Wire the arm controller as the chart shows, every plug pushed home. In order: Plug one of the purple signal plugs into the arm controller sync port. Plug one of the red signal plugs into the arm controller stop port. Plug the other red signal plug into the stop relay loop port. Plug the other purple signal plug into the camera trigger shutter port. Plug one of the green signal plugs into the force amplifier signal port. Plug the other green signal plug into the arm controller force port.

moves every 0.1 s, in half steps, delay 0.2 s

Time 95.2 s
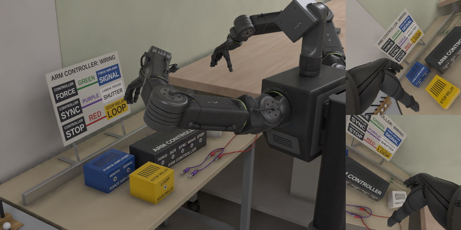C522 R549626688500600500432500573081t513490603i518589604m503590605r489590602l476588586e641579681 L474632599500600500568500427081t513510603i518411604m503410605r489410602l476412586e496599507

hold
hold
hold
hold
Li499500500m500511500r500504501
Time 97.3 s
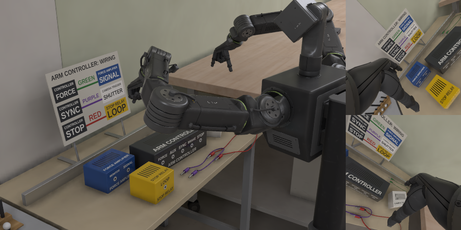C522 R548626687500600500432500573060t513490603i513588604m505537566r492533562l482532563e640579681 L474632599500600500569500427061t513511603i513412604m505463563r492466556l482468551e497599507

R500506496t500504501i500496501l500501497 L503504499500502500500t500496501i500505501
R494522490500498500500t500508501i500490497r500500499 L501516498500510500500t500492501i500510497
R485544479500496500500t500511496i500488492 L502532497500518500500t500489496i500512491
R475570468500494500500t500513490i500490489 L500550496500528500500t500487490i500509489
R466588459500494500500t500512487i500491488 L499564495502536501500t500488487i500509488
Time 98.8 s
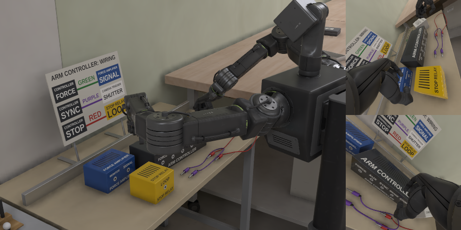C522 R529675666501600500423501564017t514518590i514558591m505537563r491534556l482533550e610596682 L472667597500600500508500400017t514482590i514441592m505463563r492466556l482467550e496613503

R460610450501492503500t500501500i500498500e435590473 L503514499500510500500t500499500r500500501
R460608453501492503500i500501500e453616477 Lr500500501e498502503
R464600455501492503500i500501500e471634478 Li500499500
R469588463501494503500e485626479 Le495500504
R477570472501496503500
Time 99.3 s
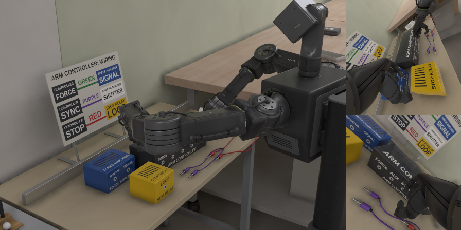C522 R519700655501600500419501559014t514520590i514557591m506537562r491534556l482533550e594615677 L472672597500600500497500400014t514480590i514443592m505463562r492466556l482467550e495614505

R485548482
R493522491
hold
R503500499
R503498499500498500500
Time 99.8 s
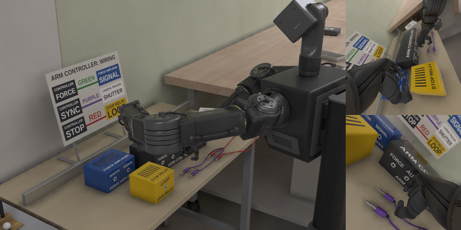C522 R514712650500600500418500557015t514520590i514558592m506537562r491534556l482533550e591633673 L472672597500600500497500400015t514479590i514442591m505463562r492466556l482467550e495614505

hold
R502498501
hold
hold
hold
R504498500 L505496499
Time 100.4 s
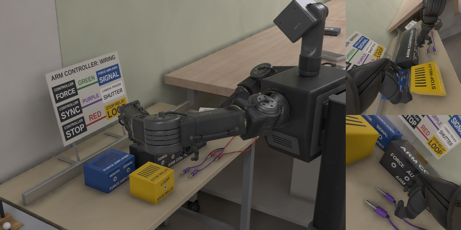C522 R514712650500600500417500556015t514520590i514558592m506537562r491534556l482533550e591634673 L472672597500600500497500400015t514479590i514442591m505463562r492466556l482467550e495614505

L507496500
R504498500
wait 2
R498514499
R494532499499502502500
R489544498
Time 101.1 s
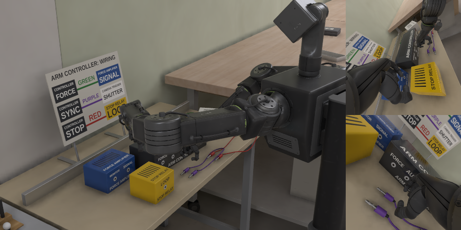C522 R515712650500600500417500556015t514520590i514558592m506537562r491534556l482533550e591634673 L472672597500600500497500400015t514479590i514442591m505463562r492466556l482467550e495614505

R491546499
R494540499
R498532499
R502528501
R502524501e493510489
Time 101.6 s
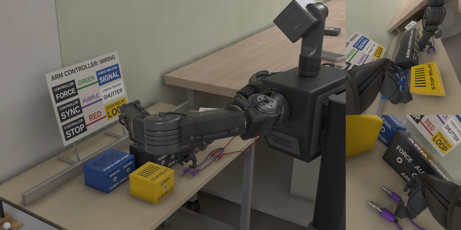C522 R512722650500600500418500557015t514520590i514558592m506537562r491534556l482533550e590640670 L472672597500600500497500400015t514479590i514442591m505463562r492466556l482467550e495614505

R503516499e493504491
Re494502494
hold
Rt501500500
hold
Rt501503500i500498501
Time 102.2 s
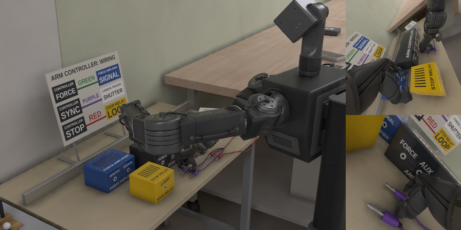C522 R512726650499600500418500557014t514520590i514558591m506537562r491534556l482533550e589642668 L472672597500600500497500400015t514479590i514442591m505463562r492466556l482467550e495614505

R505500499t500505500i500496501
R507498497
Rt500503500i500496500
R507498497t500502500i500495500
hold
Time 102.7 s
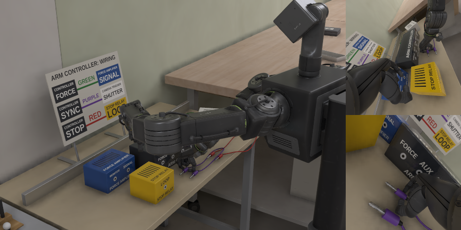C522 R512726650499600500418500557008t514525590i515554591m506537562r491534556l482533550e589642668 L472672597500600500497500400015t514479590i514442591m505463562r492466556l482467550e495614505

Rt500502500i500495500
Rt500502500i500495500
Rt500501499i500498499
Rt501507496i501493496m500500498r500500498l501500498
Rt502513493i503489492m500500497
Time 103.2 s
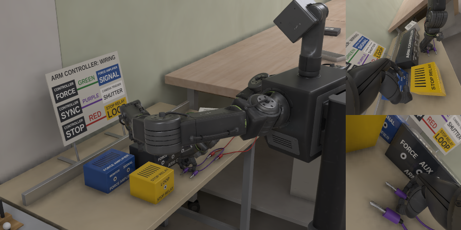C522 R513725649500600500418500557004t514526591i515549592m506537562r491534556l482533550e589642668 L472672597500600500497500400015t514479590i514442591m505463562r492466556l482467550e495614505

Rt502513493i503488492r500500497
Rt502514493i503487492m500500497l501500498
Ri503487494r500500498
Rm500500497r500500498l500500498
Ri503487493r500500498l500500498
hold
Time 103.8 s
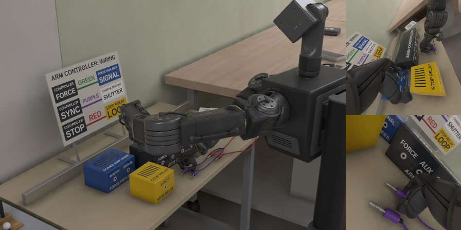C522 R513726649500600500418500557002t514528589i515548590m506537558r492533552l483533547e589642668 L472672597500600500497500400015t514479590i514442591m505463562r492466556l482467550e495614505

Rm500500498r500500498l500500498
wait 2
R504484500m500500498r500501498l500501499
R504470500
R503458499
R503454499
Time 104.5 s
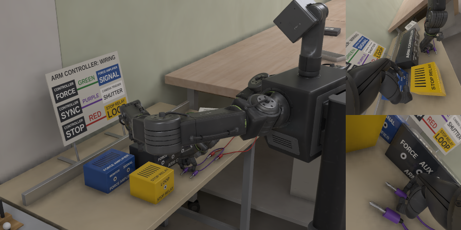C522 R513725649500600500418500557002t514528589i515548591m506537554r492533549l482533544e589642669 L472672597500600500497500400015t514479590i514442591m505463562r492466556l482467550e495614505

R505444496
R507428492m500501500r500501499l500501499e501456514
R507406488e500438516
R509390485499502497500e500428516
R512382477494510494500e500430512
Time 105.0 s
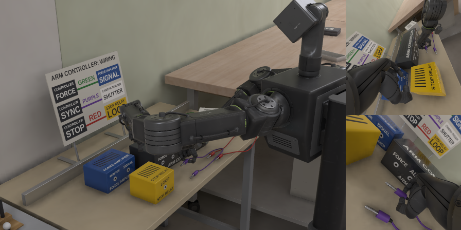C522 R513714649499600500418499557002t514528589i515548591m506537553r492534548l482534543e590635672 L472672597500600500497500400015t514479590i514442591m505463562r492466556l482467550e495614505

R514382469488520493500e499434506
R516396465483528490500e490438497 L503498499
R517412464479532488500e484434488 Le498500503
R519428465479534485500e482434483
R519440465479536485500e479436476
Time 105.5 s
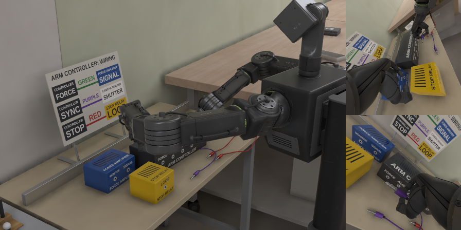C522 R515689643502600494424505565003t514528589i515548591m506538553r492535547l481535543e590620674 L472672597500600500497500400015t514479590i514442591m505463562r492466556l482467550e495614505

R518450466479536485500e482442475
R515454467478536487500e486450477 L505498503
R516458470478536487500e489454479 L509502520
R517462471478538487500e490454478 L515510541502502501500
R517468475478538487500e493458480 L522518569503506499500
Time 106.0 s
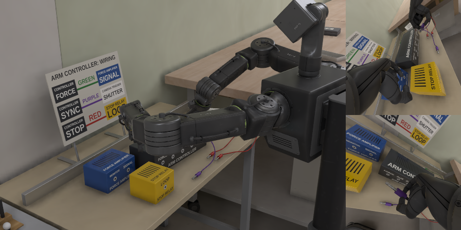C522 R519676635508597476446524581003t514528589i515548591m506538553r492535547l481535543e587606670 L472672597500600500497500400015t514479590i514442591m505463562r492466556l482467550e495615505

R515474479478536489500e496464484 L529526592504508500500e466480584
R515480483478536489500e500470488 L534530607507508500500e464480602
R517488487477536491500e501478494 L536532615507508500500
R517498494477536491500t502513494i503486491r499501500e507492504 L539532619507508500500
R516508500476536493500 L539532619507508500500
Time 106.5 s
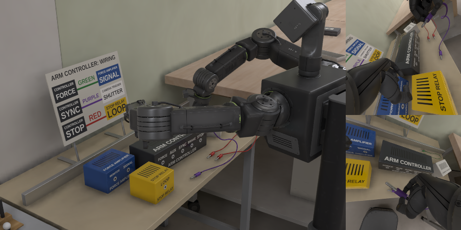C522 R522669629507590458473542587003t514528589i515548591m506538553r492535547l481535543e586597667 L477677612501600502493502400015t514479590i514442591m505463562r492466556l482467550e489611519

R515524509477536496500 L539532619509508501500
R516538519475536499500 L538532620509508501500
R517558531476536502500 L538534620509508501500
R516574544476536504500 L538532620507508500500
R514584550476536504500 L538532620507508500500e522546611
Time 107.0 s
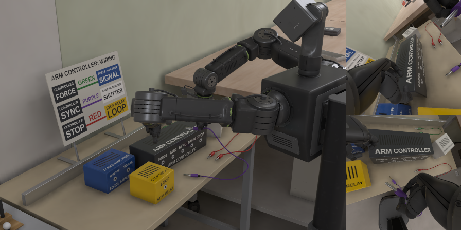C522 R524672629496581441500559581003t514528589i516548591m506538553r491536547l481535543e590599670 L484685639502600507486507401015t514479590i514442591m505463562r492466556l482467550e485613546

R515590553477536507500 L537532618508508502500e530552613
R515590553477536507500 L534530607508508502500e535552600
R515592553477536507500 L529528592506506501500
R513592552477536507500 L523526567506504501500
R513592552477536507500 L517526543504502500500
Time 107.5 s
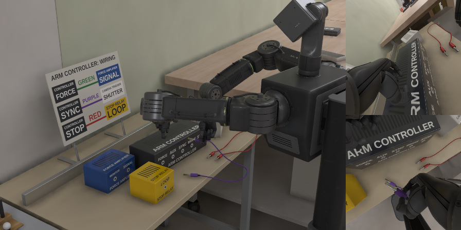C522 R526690639475568431518573566003t514528590i516548591m506538553r491536547l481535543e598614680 L492692666503599511479511403015t514479590i514442591m505463562r492466556l482467550e490623570

R512586549480534507500 L508526521
R512576542483532506500 L504528509
R510560534485526505500 L502528501502500501500
R507542523491518504500 L501528498
R504522512495510501500 L502518497
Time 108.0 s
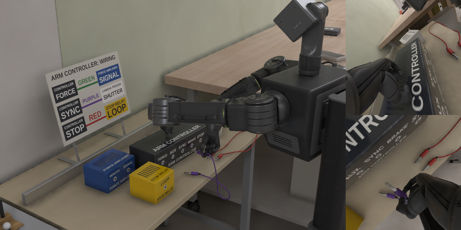C522 R528710651453554430529584546003t514528590i516548591m506538553r491536547l481535543e607630684 L495699676504599513477513404015t514479590i514442591m505463562r492466556l482467550e496631580

R501510505
hold
Lt501502503
R500500500 L502512501
Lt501503504
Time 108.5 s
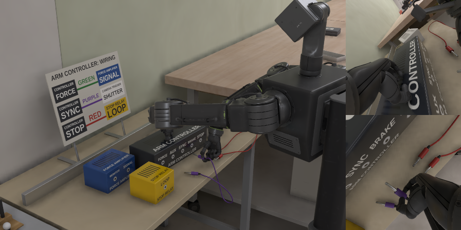C522 R529715654447550432531587539003t514528590i516548591m506538553r491536547l481535543e610636683 L495701676503599513477513403013t513478588i514442591m505463562r492466556l482467550e497633580

hold
Lt501503505
R497500501 Lt500504505
Lt500504505
Lt500504505
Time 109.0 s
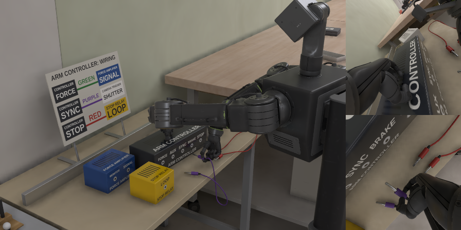C522 R529715654447550432532587539003t514528590i516548591m506538553r491536547l481535543e610636683 L495701676503599513478513403013t514478588i514442591m505463562r492466556l482467550e497633580

Lt500504505
hold
Lt500504505
Lt500505505
hold
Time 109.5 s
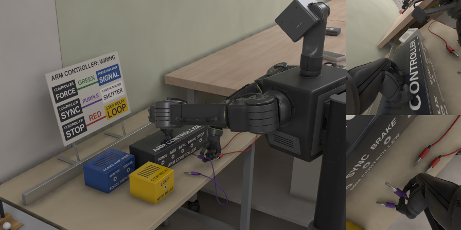C522 R528715654447550432531587539003t514528590i516548591m506538553r491536547l481535543e609636683 L495700676503599513478513403014t514479590i514442591m505463562r492466556l482467550e497633581

R490500508500502500500t503513495i503486490
R478500517500504500500
R470500524498504499500
R463500527498504499500
R465500528498506499500
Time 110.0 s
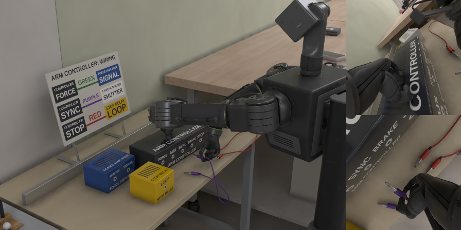C522 R527715655446550433532587539003t515527590i516548591m506538553r491536547l481535543e608636683 L495700676503599513478513403014t514479590i514442591m505463562r492466556l482467550e497633581

R466500526
R473500521498504499500 Lt500505504
R478500517t502515493i503487492
R483500513 Lt500506504
R487500511
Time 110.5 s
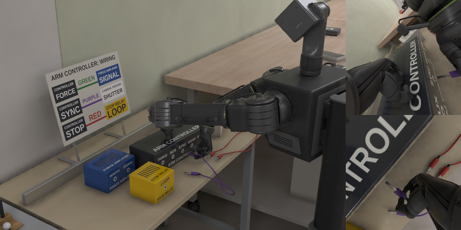C522 R519715661444550433534587536003t515527591i516547590m506538553r491536547l481535543e603639679 L495700676503599513478513403014t514479590i514442591m505463562r492466556l482467550e497633581

R490500508
hold
hold
hold
hold
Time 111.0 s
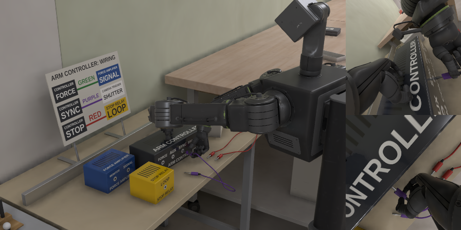C522 R516715663444549433534587536003t515527591i516547591m506538553r491536547l481535543e601640678 L495700676503599513478513403014t514479590i514442591m505463562r492466556l482467550e497633581

hold
R495500504
R488500509501500498500
R484500511
R483500513
R487500511
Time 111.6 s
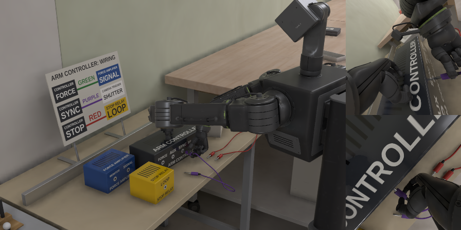C522 R516715664444550434535587536003t514527591i516548591m506538553r491536547l481535543e600641677 L495700676503599513477513403014t514479590i514442591m505463562r492466556l482467550e497633581

R491500507
Lt500505503
hold
hold
Rt502507497i501493497
Rt501500500i500499500
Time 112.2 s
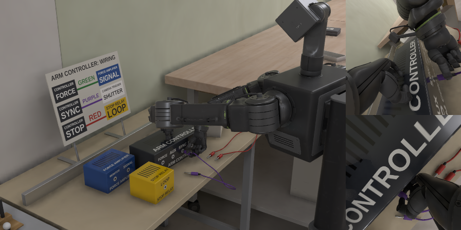C522 R514716665444550434535586536003t514527590i515548591m506538553r491536547l481535543e598641675 L495700676503599513477513403014t514479590i514442591m505463562r492466556l482467550e497633581

Rt500499500i500501500 Lt501505503
Rt500499500
Rt500498499i500502499
Rt500497500i500502499
Rt501497500i500503499
Rt501499500
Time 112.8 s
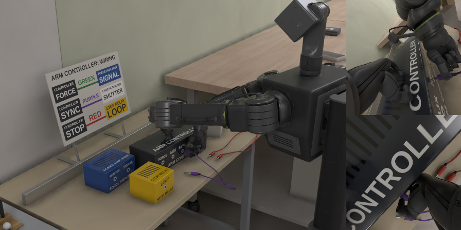C522 R513715665444550434535586536007t513525590i515550591m506538553r491536547l481535543e598641675 L495701676503599513478513403015t514479589i514442591m505463562r492466556l482467550e497633581

R507500497502500501500t501501500i500502501m500499503r500499502l500500501
R515500490502498504500i499502501m500499506r500498505l501498504 Lt500504503
R522500483504498505500m500498506r500500504l500499503e521486520
R525500482504496505500m500500506r500500502l501498505e521484520
R521500485r500500502
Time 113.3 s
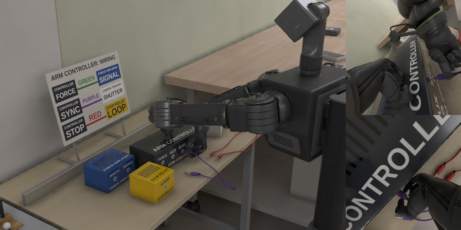C522 R515715664444550434533586538009t514524591i515554591m506537557r491534550l482534545e599641676 L495701676503599513477513403015t514479589i514442591m505463562r492466556l482467550e497633581

R511500493501498503500l501499503
R505500496 Lt500503503
Rm500500501r500500502l500500501
Rt500505500i501495500r500499503l500500501
hold
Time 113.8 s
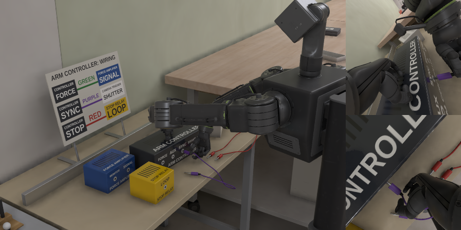C522 R518715662444550434531587540009t515524591i515554591m506537562r491534553l482533549e603638679 L495701676503599513477513403015t514480589i514442591m505463562r492466556l482467550e497633581

hold
Ri500496500 Lt500503502
hold
hold
Rt500499499i500499500 Lt501502503
Rt501504498i501496498m500500499r500501499
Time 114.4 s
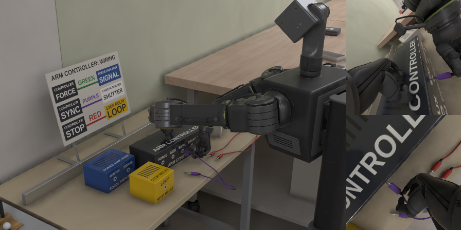C522 R518715662444550434531587539002t515527591i515548592m506537562r491533556l482533550e603638680 L495701676503599513477513403015t514479588i514442591m505463562r492466556l482467550e497633581

Rt501510495i502491495m500500497r500500498l501500498
Rt502516492i503486491r500500497
Rt501513494i502489493m500500497 Lt500502502
Rt501508497i501492496m500500497r500500498l501500498
Rt502513493i503487492r500500498
R498500503t503518490i504483488m500500497r500500498l500500498
Rt503518489i504483487r500500498l500500498
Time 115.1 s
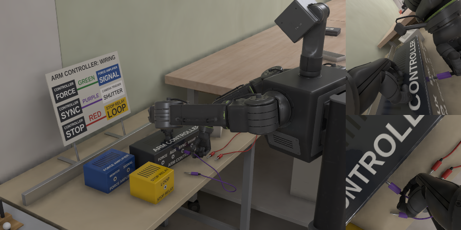C522 R518715662444550434531587539000t515531589i516545590m506537558r491533553l482533548e603639680 L495701676503599513477513403014t514479588i514442591m505463562r492466556l482467550e497634581

R495498504m500500498r500500498 Lt501501502
R493498508m500500498r500500498l500501498
R489498510m500500498r500501498
R486500512
R485500514t503518489i504483487m500501499r500501499l500501499
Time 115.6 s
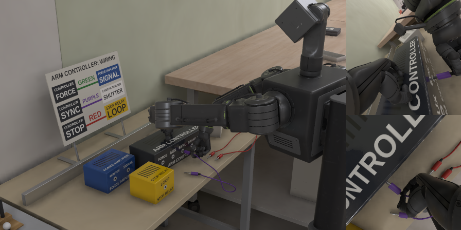C522 R518715662444550434531587539000t514533589i516544590m506537555r492533550l482533545e603639679 L495701676503599513477513403014t514479588i514442591m505463562r492466556l482467550e497634581

R482498515r500501499
R480498518i504482487
R481500516r500501499l500501499
R484500516r500501499 Lt502502502
R484498516
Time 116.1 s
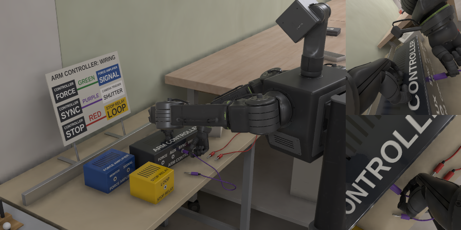C522 R516715663444550434531587539000t514533589i516544591m506538553r492535548l482534543e601640678 L495701676503599513477513403014t513479588i514442591m505463562r492466556l482467550e497634581

R480498518r500501499
R480498518i504481485
Lt503502502
R487498513
R491498511 Lt504503502
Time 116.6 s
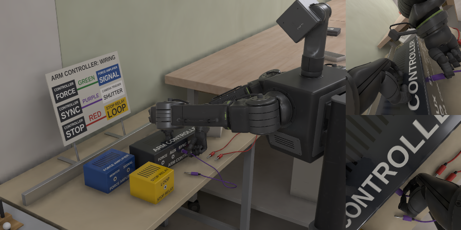C522 R514715664444550434531587539000t512533589i516545592m506538553r492536547l481535543e599641676 L496701676502599513477513404014t513478588i514442591m505463562r492466556l482467550e497634581

R498498508
R501498505
R501498505 Lt504503502
R500498504
hold
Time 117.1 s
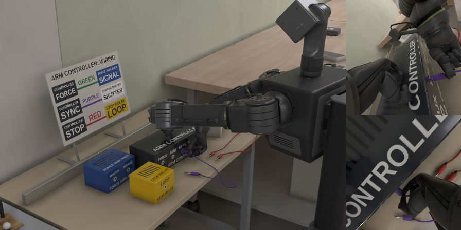C522 R515716664444550434531587539000t512533589i516544592m506538553r492536547l481535543e600641677 L495701676503599513477513404014t514479588i514442591m505463562r492466556l482467550e497634581

hold
hold
Rt505517490i504483487r500500501
Rt503507496i501493494m500499503r500500503l500500501
Rt502494501i499507499m499500505r500498507l500499504 Lt502502502
Rt501488503i498513500m499498507r500499505l501498507
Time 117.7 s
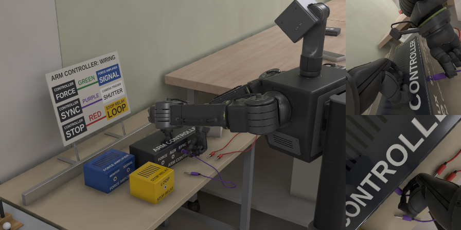C522 R515715664444550434531587539000t513533589i516544592m506538553r492536547l481535543e600640677 L495701676503599513477513404014t515479588i514442591m505463562r492466556l482467550e497634581

Rt501487503i495515499m500499507
Rt501490502i497510500r500500502
Rt501497499i499503500 Lt501501502
Rt500501499
R507496504r500500501 L504504498
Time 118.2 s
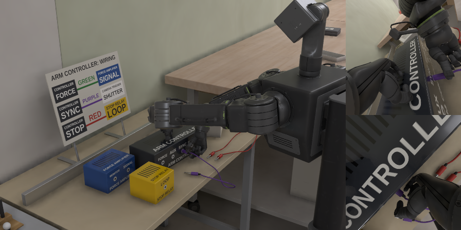C522 R514715665444550434531587539017t514519592i514559591m506536562r492535553l482533549e600640677 L495701676503599513477513403015t515479588i514442591m505463562r492466556l482467550e497633581

R518488513i500499500 L504488498
R526478518503496499500 L502468492e489474487
R528468519509488501500r500499501 L503448479t500501501e480456479
R527462514515480502500 L502440454t499500501
R520458510521472503500 L500448423
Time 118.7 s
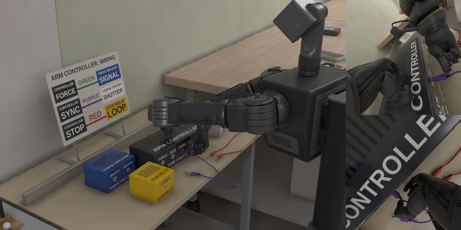C522 R517713667445551434530586541014t514520591i514558591m506536562r492534555l482533550e603639679 L495698676503599513477513404015t516480590i514442591m505463562r492466556l482467550e496632580

R515456509524468503500 L496458402t499499501
R512456507526466504500e499458509 L494464389
R512456507526466504500 L496464386
R514458508527466502500 L497464384e482464394
R515460509527466502500 L498466390
